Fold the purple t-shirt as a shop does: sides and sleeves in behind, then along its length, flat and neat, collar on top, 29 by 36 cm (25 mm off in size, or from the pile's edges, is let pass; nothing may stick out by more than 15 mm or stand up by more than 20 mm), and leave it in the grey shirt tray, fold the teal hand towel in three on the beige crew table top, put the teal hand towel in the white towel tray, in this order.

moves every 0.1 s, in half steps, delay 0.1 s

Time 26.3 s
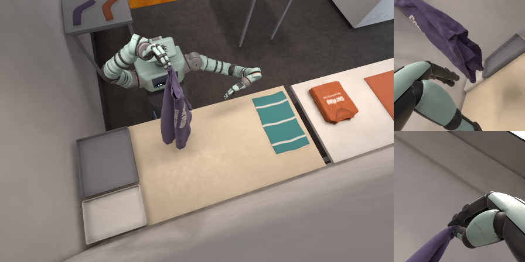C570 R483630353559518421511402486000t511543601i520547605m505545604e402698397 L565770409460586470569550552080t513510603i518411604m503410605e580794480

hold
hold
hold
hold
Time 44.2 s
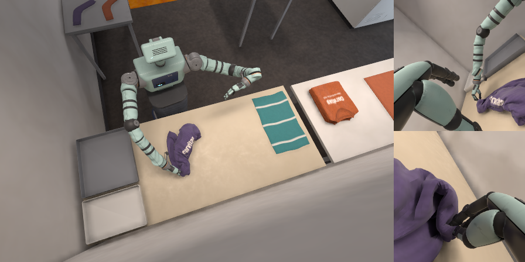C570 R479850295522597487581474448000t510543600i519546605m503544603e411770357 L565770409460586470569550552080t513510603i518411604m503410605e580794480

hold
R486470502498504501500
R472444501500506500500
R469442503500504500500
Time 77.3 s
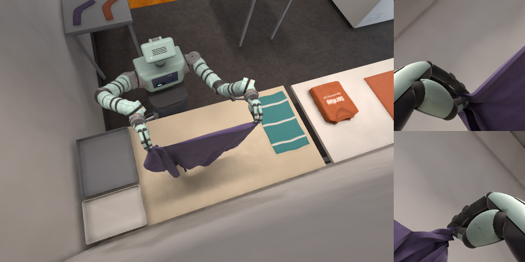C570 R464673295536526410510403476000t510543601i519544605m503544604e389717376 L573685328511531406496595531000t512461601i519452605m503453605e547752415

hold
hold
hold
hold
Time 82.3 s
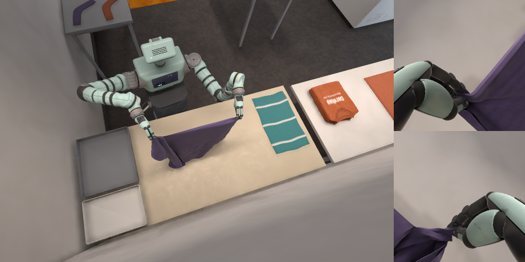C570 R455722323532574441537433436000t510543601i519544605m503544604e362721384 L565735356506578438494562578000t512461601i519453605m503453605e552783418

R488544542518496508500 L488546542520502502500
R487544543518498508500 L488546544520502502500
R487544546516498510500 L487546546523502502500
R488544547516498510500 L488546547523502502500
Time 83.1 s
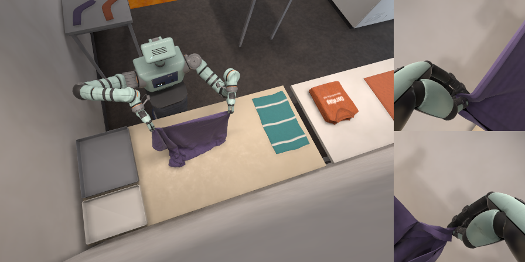C570 R450743342524589461546454424000t510543601i519544605m503544604e354724388 L559756375503592462495539592000t512461601i519453605m503453605e566793436

R483546554518498511500 L483548554521502503500e548498575
R485542550516498510500 L485544550520502502500e535500562
R489524530 L490526532513502502500e519500534
R496506511504500502500 L495506512507502502500e506498510
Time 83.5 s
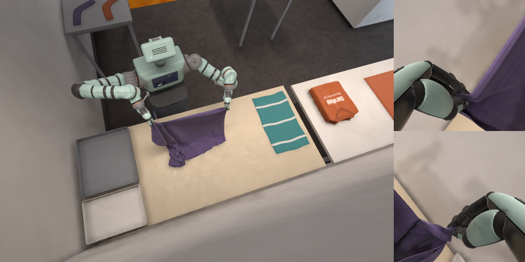C570 R446752352519594470550465421000t510543601i519544605m503544604e352726390 L556765385501596473496527596000t512461601i519453605m503453605e573793449

hold
hold
R498496501
hold
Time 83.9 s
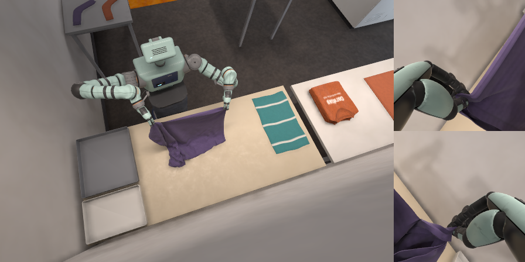C570 R447752352518594471550466420000t510543601i519544605m503544604e352726389 L556765385501597475496526597000t512461601i519453605m503453605e574792449

hold
hold
L498496501
hold
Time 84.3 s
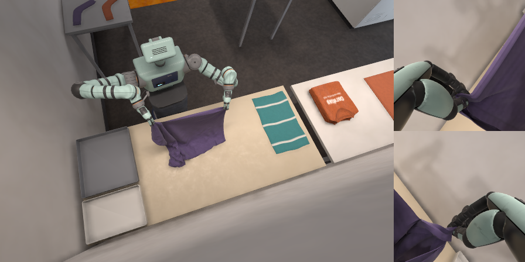C570 R447752352518594471550466420000t510543601i519544605m503544604e352726389 L556765385501597475496525597000t512461601i519453605m503453605e574792449

hold
hold
hold
hold
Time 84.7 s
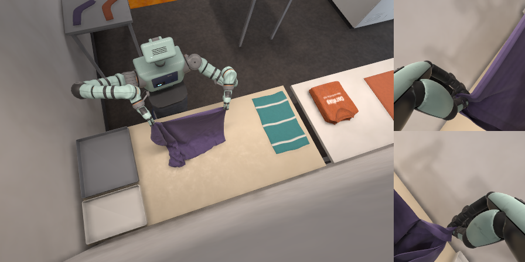C570 R447752352518594471550466420000t510543601i519544605m503544604e352726389 L556765385501597475496526597000t512461601i519453605m503453605e574792449

hold
R497496500 L498496501 B499501499
R497496497 L499496498 B498502499
R499496496500498500500 L499496498 B497503498
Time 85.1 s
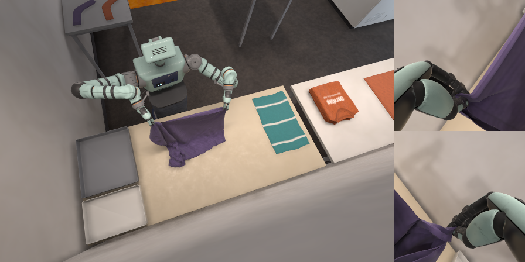C570 R446752352518594471549466420000t510543601i519544605m503544604e352726390 L555765385501597475496525597000t512461601i519453605m503453605e574792449

R501496492 L497496497500498500500 B496504497
R498496489 L498498494 B495505497
R500498487500498500500 L498498491 B493506497
R500498484 L498496491497498500500 B492507496
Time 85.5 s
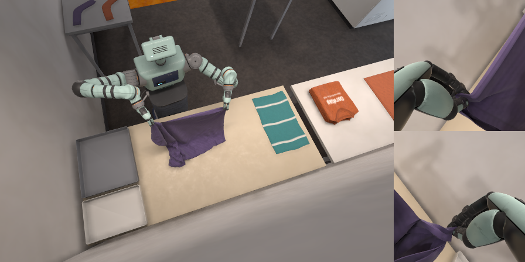C570 R446752352518594472550466420000t510543601i519544605m503544604e353726393 L555765385501597475496525597000t512461601i519453605m503453605e574792449

R498496483500498500500 L498496491 B492508495
R499496480 L498496489500498500500 B491509494
R500496476498498501500 L497498484 B490510494
R500496476497496500500 L495498485500496500500 B490510494
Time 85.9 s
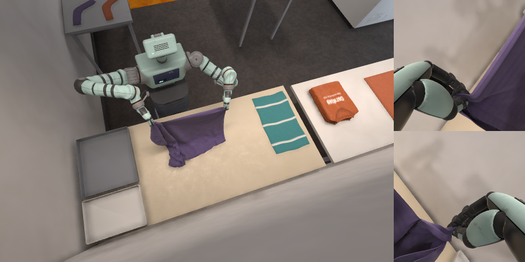C570 R446752352518594471550466420000t510543601i519544605m503544604e354727399 L555765385500597474497526597000t512461601i519453605m503453605e574792449

R498496476 L497496487 B490510494
R496496474500498500500 L497496484499498498500 B489511494
R498496473500496500500 L496496483499498498500e483506477 B488512493
R499496474e509496495 L495496485500496500500e483504477 B489511493
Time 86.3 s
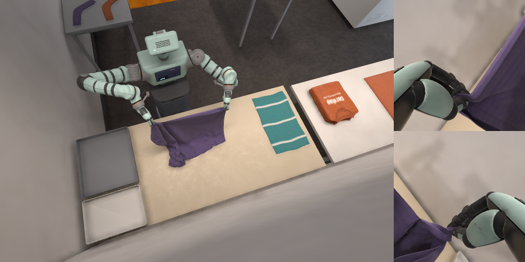C570 R446752351518594472550466420000t510543601i519544605m503544604e356728406 L555765385501597474496526597000t512461601i519453605m503453605e574792450

R499496474499498498500 L497496484 B489511493
R499496472 L496498483500498500500 B489511493
R498498473500498500500 L497498484 B489511493
R499496474500496500500 L495496485500498500500 B489511494
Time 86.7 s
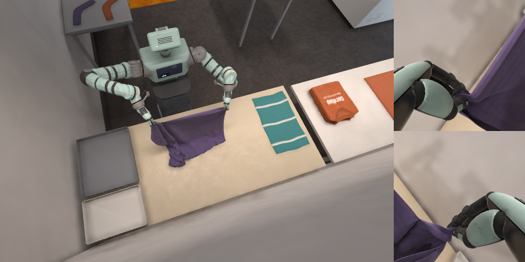C570 R446752351518594472550466420000t510543601i519544605m503544604e359727413 L555765385501597475497525597000t512461601i519453605m503453605e574792450

R499496477 L495496485499496498500 B489510494
R497496479 L497496487 B490509494
R497496479500498500500 L495496488500498500500 B491509495
R499498480 L497498487 B492509495
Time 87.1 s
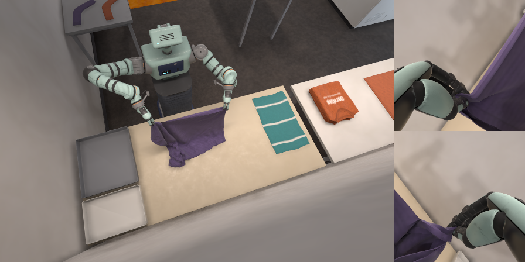C570 R446752352518594472550467420000t510543601i519544605m503544604e362727418 L555765385501597475496525597000t512461601i519453605m503453605e573791451

R500498482497498500500 L499498490498498501500 B493507495
R501496486 L499496493 B494506496
R497496490500498500500 L496496493499498498500 B494505497
R496496493 L496496495 B495504497
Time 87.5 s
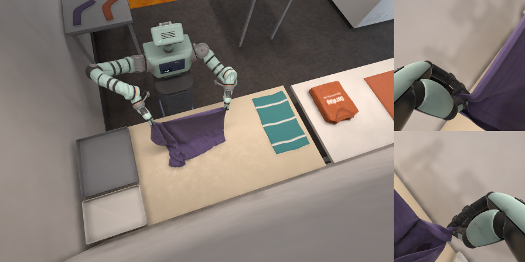C570 R447752352518594471550466420000t510543601i519544605m503544604e364728422 L556765385501597474496526597000t512461601i519453605m503453605e573791452

R499496496 L497496500 B497504498
R499496496 L499496498 B498503499
hold
hold
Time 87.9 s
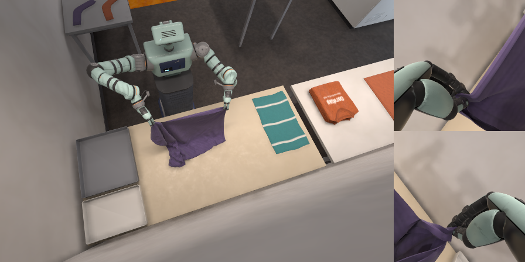C570 R447752352518594471550466420000t510543601i519544605m503544604e365728423 L556765385501597474496526596000t512461601i519453605m503453605e573791452

hold
hold
hold
hold
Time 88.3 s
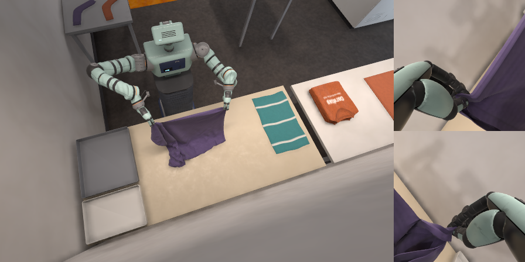C570 R446752352518594471550466420000t510543601i519544605m503544604e365728423 L555765385501597474497526596000t512461601i519453605m503453605e573791452

hold
hold
hold
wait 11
R490520535504500502500 L490520535503500500500
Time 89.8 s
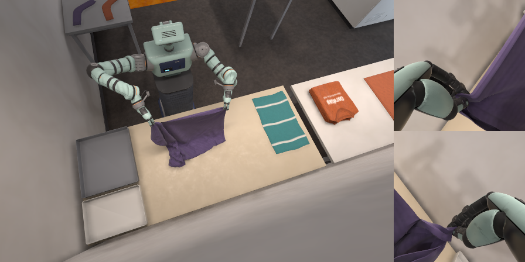C570 R447752352518594471550466420000t510543601i519544605m503544604e365728423 L556765385501597474496526596000t512461601i519453605m503453605e573791452

R482542565510500505500 L479544565507500499500
R480548575512500508500 L477550575510500499500e534526552
R480550572512500508500 L480552572511500501500e530524551
R481554564512500508500 L481554567511500501500e526524552
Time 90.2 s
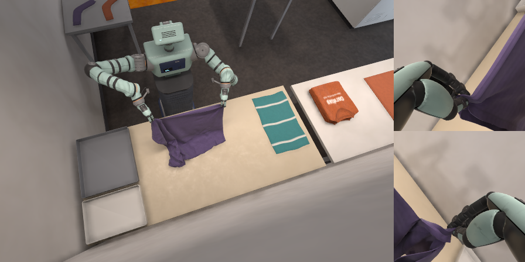C570 R443762364514596477551473418000t510543601i519544605m503544604e357731428 L552774398502598478496522598000t512461601i519453605m503453605e580797463

R481558558514500507500 L483556560511500501500e522524550
R483558554514500507500 L483556554511500501500e516526547
R486560549513500510500 L485558550511500501500e511530543
R490560543512498508500 L487560543511502501500e503534540
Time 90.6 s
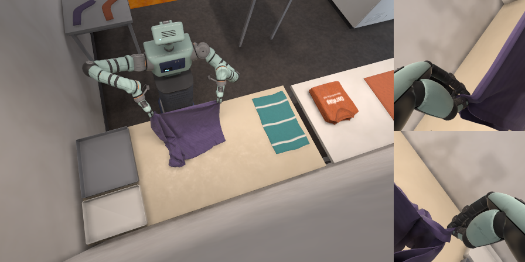C570 R438777378508599487552485416000t510543601i519544605m503544604e353735431 L547789412501599486496514599000t512461601i519453605m503453605e584803474

R492560536514498507500 L490560535511500501500e496538535
R491562529511500507500 L492560528510500502500e489544533
R492562525507500505500 L492562525510500502500e480550533
R493564522508500503500 L494564524508500501500e475554532
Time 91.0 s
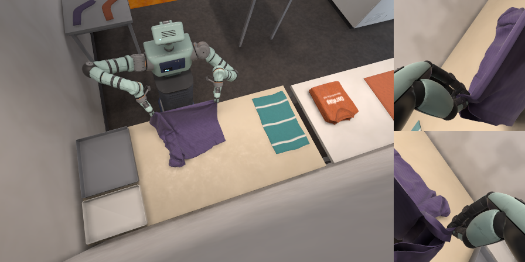C570 R436792385504600494553493416000t510543601i519544605m503544604e352737431 L545804418500600493496507600000t512461601i519453605m503453605e581813482

R494566521508500503500 L494564521507500499500e470556533
R496568520507500505500 L494564521508500501500e463556534
R496568520507500505500 L494566518510500499500e457554536
R494570518507500505500 L496568517509500498500e453554537
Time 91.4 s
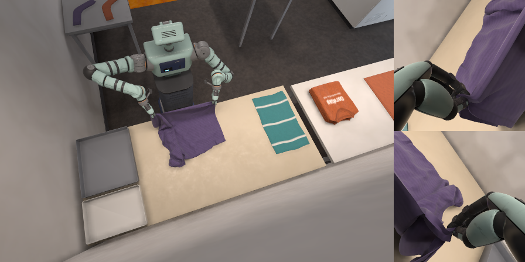C570 R435805389501600499553499415000t510543601i519544605m503545604e354740427 L544817422500600499496501600000t512461601i519453605m503453605e573826490

R496572517505500503500 L496568517507500499500e450552540
R498572513505500503500 L496568511507500499500e451546542
R498574510507500505500 L498570510507500499500e453538540
R498576507507500505500 L498572507507500499500e456532541
